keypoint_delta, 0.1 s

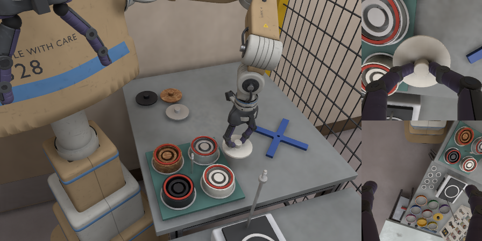R -179 230 341, 0 100 0, 78 0 63, 126, tips 0 -74 146, 0 74 147. L 169 634 573, 0 100 0, 89 0 45, 17, tips 0 17 146, 0 -17 146. Base. Camera 740, -1 69 72, 100 1 0

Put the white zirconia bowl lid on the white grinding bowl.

R500500500500500500500500500 L481498473485501492512501506t500481492i500528487 B500500500
